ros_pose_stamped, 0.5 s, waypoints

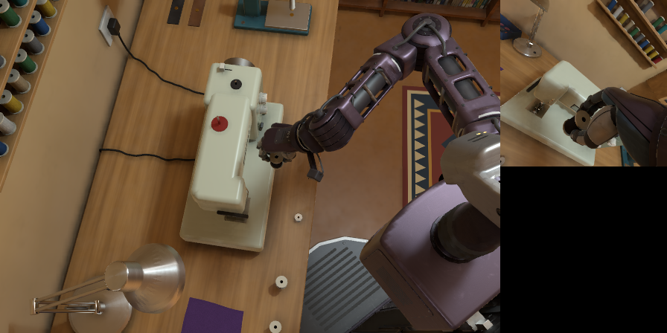R 383 50 306, 1 0 -100, 78 62 0, 23, tips 12 21 104, 21 57 106, 5 55 104, -9 36 47, -18 35 43. Camera 98 265 1253, 30 -16 -94, -59 -81 -5
pose: {position: {x: 0.3830, y: 0.0496, z: 0.3060}, orientation: {x: 0.433, y: 0.901, z: -0.001, w: 0.004}}
gripper: {position: 0.0228}
thumb: {thumb_x: 0.0124, thumb_y: 0.0205, thumb_z: 0.1043}
index: {index_x: 0.0206, index_y: 0.0569, index_z: 0.1055}
middle: {middle_x: 0.0048, middle_y: 0.0551, middle_z: 0.1044}
ring: {ring_x: -0.0088, ring_y: 0.0357, ring_z: 0.0467}
little: {little_x: -0.0184, little_y: 0.0353, little_z: 0.0428}

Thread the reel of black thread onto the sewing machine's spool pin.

pose: {position: {x: 0.4935, y: 0.0843, z: 0.3549}, orientation: {x: 0.530, y: 0.848, z: -0.002, w: 0.005}}
gripper: {position: 0.0080}
thumb: {thumb_x: 0.0138, thumb_y: 0.0334, thumb_z: 0.1013}
index: {index_x: 0.0196, index_y: 0.0500, index_z: 0.1041}
middle: {middle_x: 0.0055, middle_y: 0.0514, middle_z: 0.1032}
ring: {ring_x: -0.0090, ring_y: 0.0360, ring_z: 0.0464}
little: {little_x: -0.0179, little_y: 0.0346, little_z: 0.0430}
